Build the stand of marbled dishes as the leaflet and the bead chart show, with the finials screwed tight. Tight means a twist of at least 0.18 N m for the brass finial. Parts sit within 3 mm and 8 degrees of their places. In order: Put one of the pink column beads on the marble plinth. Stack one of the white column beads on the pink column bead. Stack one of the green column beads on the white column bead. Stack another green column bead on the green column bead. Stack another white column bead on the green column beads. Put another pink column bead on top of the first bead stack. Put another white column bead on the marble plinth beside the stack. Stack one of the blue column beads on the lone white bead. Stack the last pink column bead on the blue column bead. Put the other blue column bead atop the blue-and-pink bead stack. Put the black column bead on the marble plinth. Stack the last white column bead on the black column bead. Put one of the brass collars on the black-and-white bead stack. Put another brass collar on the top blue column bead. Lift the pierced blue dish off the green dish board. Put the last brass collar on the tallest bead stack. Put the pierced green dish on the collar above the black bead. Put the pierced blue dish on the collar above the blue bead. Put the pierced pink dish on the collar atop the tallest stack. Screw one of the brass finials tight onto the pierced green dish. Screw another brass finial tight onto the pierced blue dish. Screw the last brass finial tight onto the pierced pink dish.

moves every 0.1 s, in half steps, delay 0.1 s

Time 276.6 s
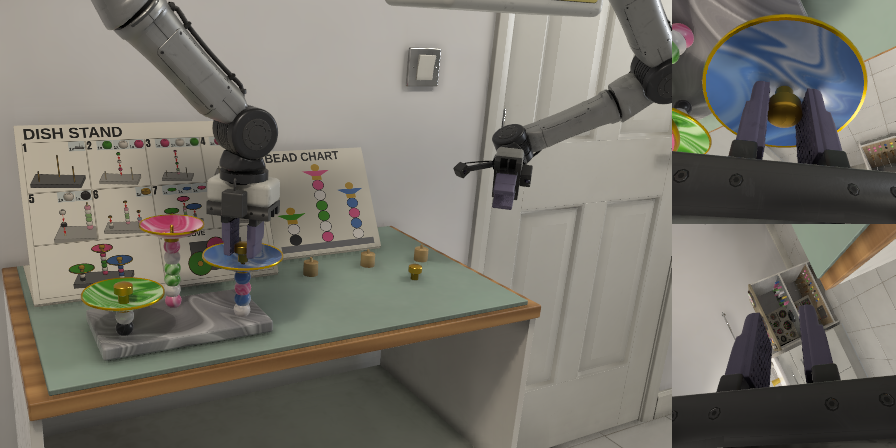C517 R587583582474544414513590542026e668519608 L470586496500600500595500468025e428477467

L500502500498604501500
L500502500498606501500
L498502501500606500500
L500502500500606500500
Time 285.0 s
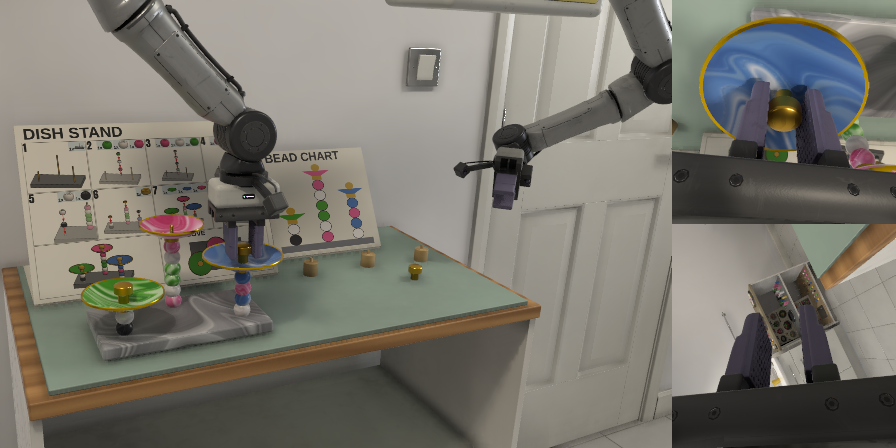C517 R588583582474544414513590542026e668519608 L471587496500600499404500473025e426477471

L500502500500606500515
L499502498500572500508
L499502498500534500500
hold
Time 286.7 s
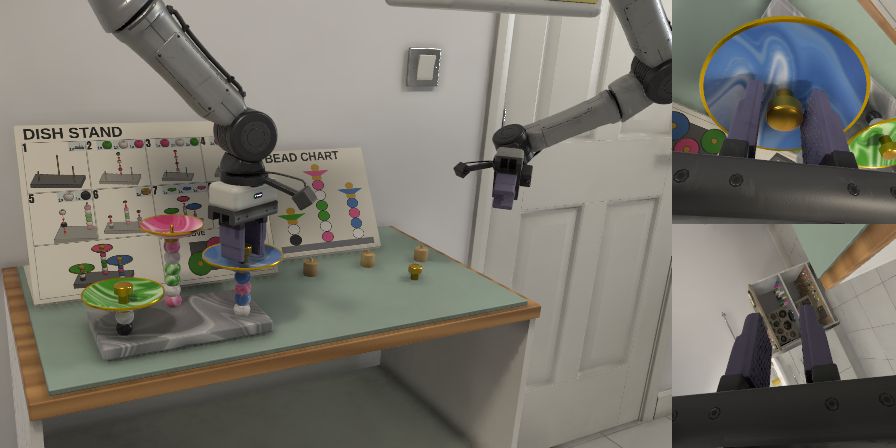C517 R588583582474544414513590542026e668519608 L471587496500600499451499413033e427478470

L499500498500386500500
L501500497500386500500
L499500498500388500500
L500500500500388500500
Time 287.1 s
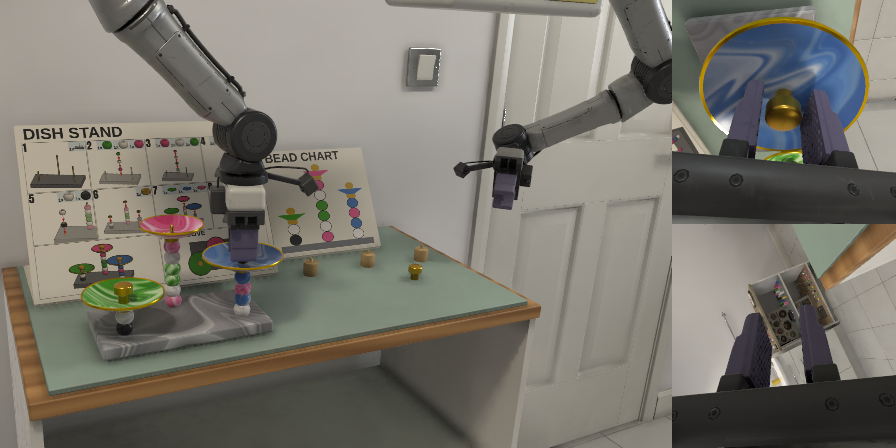C517 R588583582474544414513590541026e668519608 L471587496500600500531499405033e427477469

L500500500498388501500
L500500500498386501500
L500500500501386502500
L500500500501386502500
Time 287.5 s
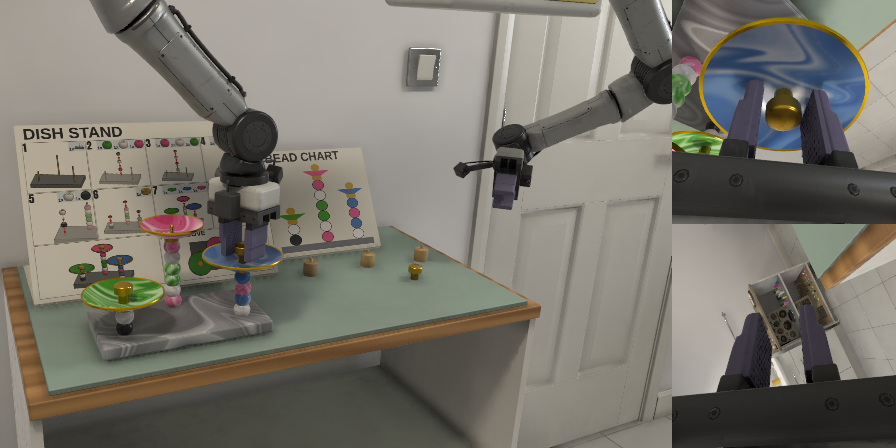C517 R588583582474544414513590541026e668519608 L470588496500600499590499457033e428478467

L500500500500388500500
L500498500500388500500
L500498500500388500500
L500500500500386500500
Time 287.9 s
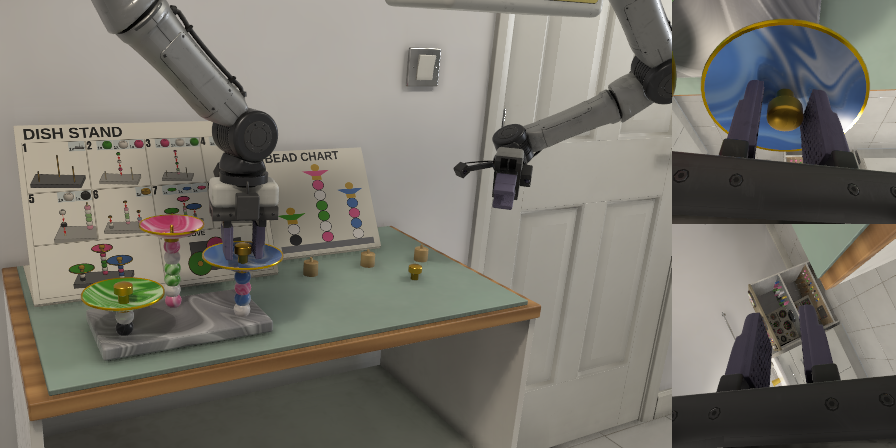C517 R588583582474544414513590542026e668519608 L470587496500600500593500536033e430478465

L500502500500386500500
L499500498500388500500
L499500498500388500500
L500500500500394500467e510500486
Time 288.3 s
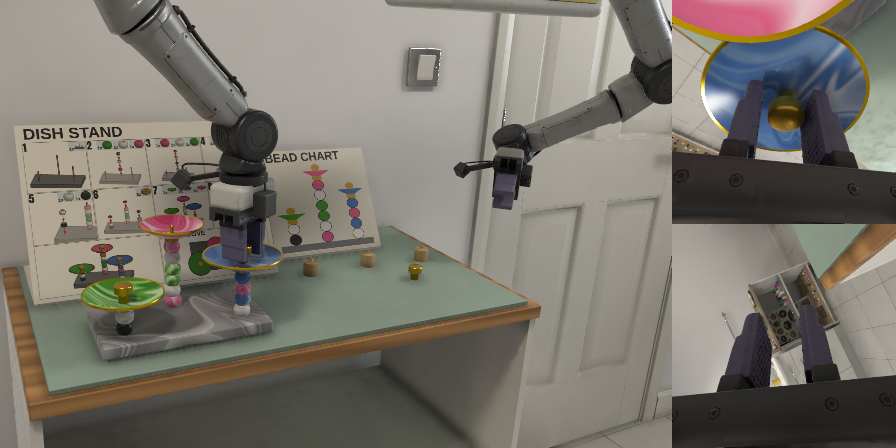C517 R588583582474544414513590541026e668519608 L470587495500600500538500593033e432477462

L502500499501428502500
L500498500501468502500
hold
L498500501500498500500
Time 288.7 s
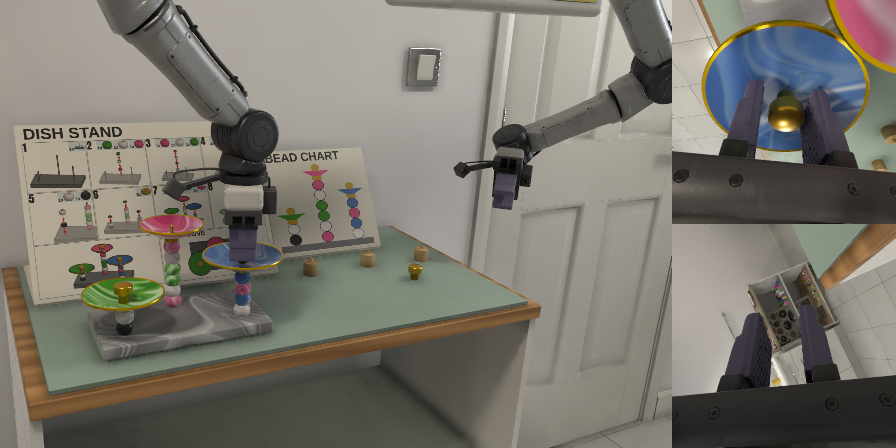C517 R588583582474544414513590541026e668519608 L471587495500600500486500599033e433477460

hold
hold
hold
hold
L501500497500546500500
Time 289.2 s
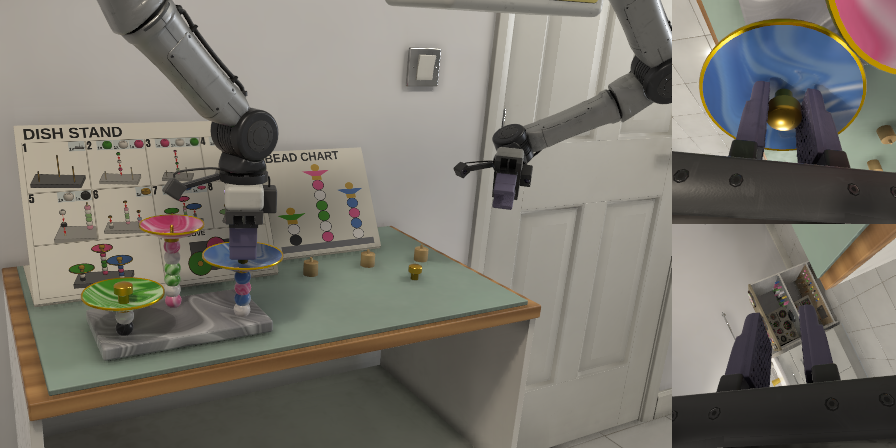C517 R588583582474544414513590542026e668519608 L471587496500600501484499599025e433477460

L501500497500592500500
L501500497500614500500
L501500497500614500500
L500500496500616500500
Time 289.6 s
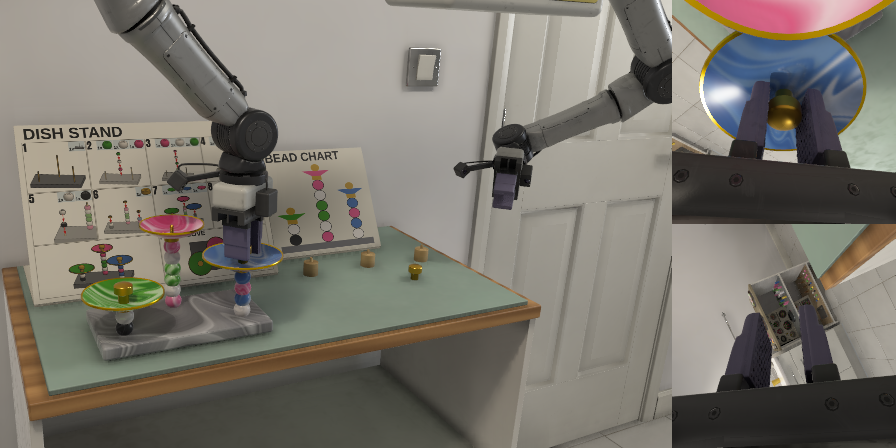C517 R588583582474544414513590542026e668519608 L470587496500600501544499590025e431477463

L500500496498616501500
L500500496498616501500
L500500496498616501500
L500500496498614501500
